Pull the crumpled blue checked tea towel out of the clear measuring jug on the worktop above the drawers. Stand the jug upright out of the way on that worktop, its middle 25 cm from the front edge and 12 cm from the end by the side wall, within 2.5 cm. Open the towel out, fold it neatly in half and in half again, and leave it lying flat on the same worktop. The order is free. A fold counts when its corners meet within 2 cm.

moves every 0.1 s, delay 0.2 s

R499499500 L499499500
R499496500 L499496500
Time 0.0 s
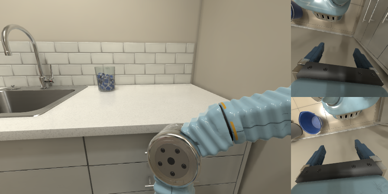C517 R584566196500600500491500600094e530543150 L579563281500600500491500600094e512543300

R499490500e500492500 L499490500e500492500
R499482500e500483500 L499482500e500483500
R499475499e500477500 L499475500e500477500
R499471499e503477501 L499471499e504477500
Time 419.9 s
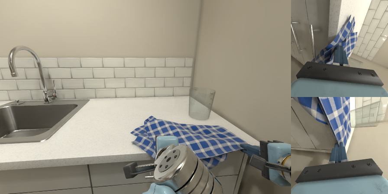C517 R582571336498535594499406535003e551551208 L509568332496547588498412547000e461575229

L500493491
L501494485500501500500
L502497479500503500540
L502499475500504499540
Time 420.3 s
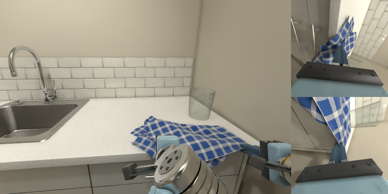C517 R582571336498535594499406535003e551551208 L509566329496547588498412547000e461576228

L502501474500504500540
L502503478500503500530
L502505484500503500500
L502509490500503500500
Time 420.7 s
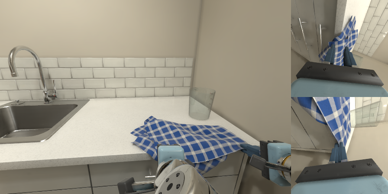C517 R582571336498535594499406535003e551551208 L510566319500547588500412547043e458583226

L501512494500503500500e488512505
L501511497e486509510
L500507498500502499500e489506510
L501503499e494502506
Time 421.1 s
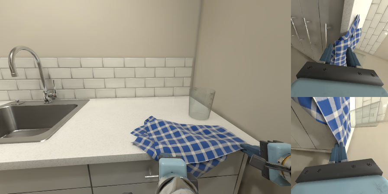C517 R582571336498535594499406535003e551551208 L511571316504547588502412547044e454587227

Le498500503
hold
hold
hold
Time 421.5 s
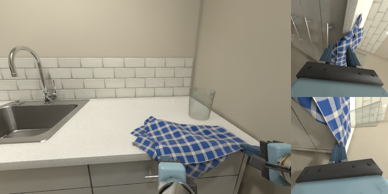C517 R582571336498535594499406535003e551551208 L511572316505547588502412547044e452588228

L503499500e499497504
L508500500501500500500e498495508
L513501501502500500500e498491512
L516501501502500500500e497489515
L515501501502500500500e497489514
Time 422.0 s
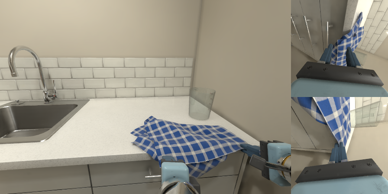C517 R582571336498535594499406535003e551551208 L514572316505546589502411546044e451586231

L512500500e498491512
L506499500501500500500e499495507
L502499499
hold
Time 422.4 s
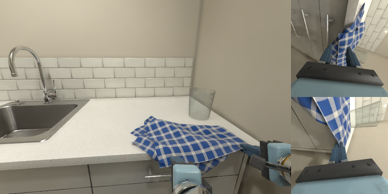C517 R582571336498535594499406535003e551551208 L519573317504544590502410544044e451583236

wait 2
L496498501
L491497502
L486496503
L482495504
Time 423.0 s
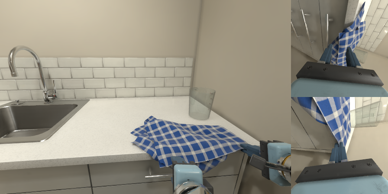C517 R582571336498535594499406535003e551551208 L518573317504544590502410544044e450584236

L480495505
L481495505
L486496507
L491498508
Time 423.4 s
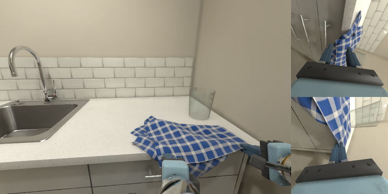C517 R582571336498535594499406535003e551551208 L511571319505544590502410544044e446588238

L496498509
L498498509
L499498508
L499499507
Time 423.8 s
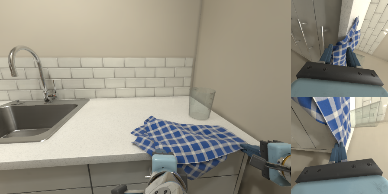C517 R582571336498535594499406535003e551551208 L508571323505544590502410544044e445588240

L499499506
L499499506
L499498505
L499498505
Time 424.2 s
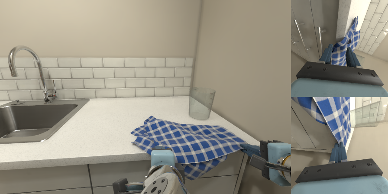C517 R582571336498535594499406535003e551551208 L507571326505544590502410544044e445587241

L499499504
L500499503
hold
hold
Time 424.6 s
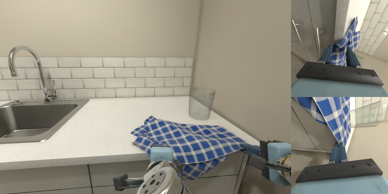C517 R582571336498535594499406535003e551551208 L507571328504544590502410544044e445586242

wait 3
L500497499
L500495498
L500493497
L500492497
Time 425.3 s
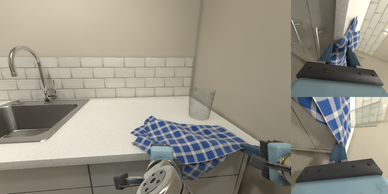C517 R582571336498535594499406535003e551551208 L507570328504544590502410544044e445586242

L500493497
L499493497
L499494496
L499494496
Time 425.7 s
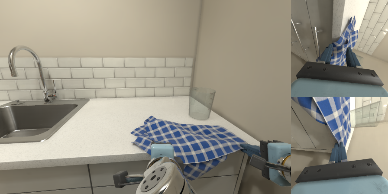C517 R582571336498535594499406535003e551551208 L507568327505544590502410544044e446585242

L500494496
L500494497
hold
hold
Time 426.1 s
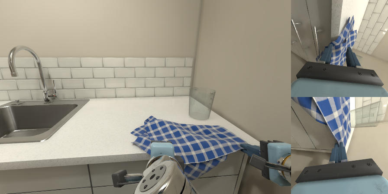C517 R582571336498535594499406535003e551551208 L507566326504544590502410544044e446584242

hold
L501500495
L503501491
L505503486
L508504484
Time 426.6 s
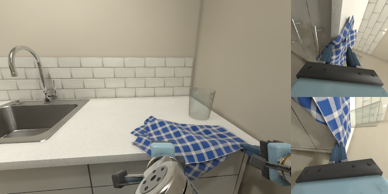C517 R582571336498535594499406535003e551551208 L508566325504544590502410544044e446585241

L510505484
L513507487
L516509491
L518509494
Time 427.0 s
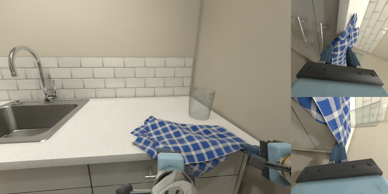C517 R582571336498535594499406535003e551551208 L512569319504544590502410544044e448585238

L516507495
L512505497
L506502498
hold
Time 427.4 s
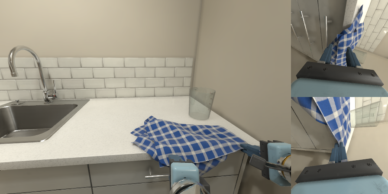C517 R582571336498535594499406535003e551551208 L518573317504544590502410544044e450583236

L500499499
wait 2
L495498500502500500500
L490498502503500500500e490509507
L485497504505500500500e482514516
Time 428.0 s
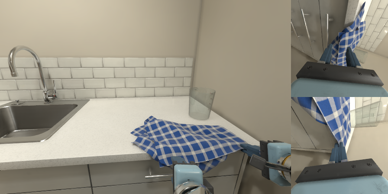C517 R582571336498535594499406535003e551551208 L518573317504543590502410543044e450583236

L482497505507500500500e478518522
L480497505508500499500e477522524
L480497506507500499500e479521526
L486498508505500500500e486513525
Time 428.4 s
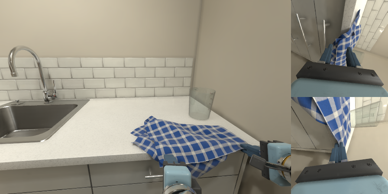C517 R582571336498535594499406535003e551551208 L512573319505535593502406535044e442591244

L492498510e491506519
L496498511e495500517
L498498511e495498518
L499499509e496498518
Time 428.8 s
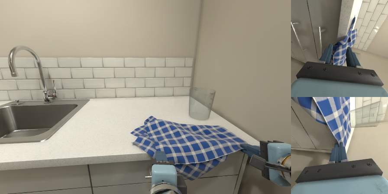C517 R582571336498535594499406535003e551551208 L507572323505531595502405531044e437594253

L499500507e497498516
L499500507e498499511
L499499507e499499506
L499499504e500500502
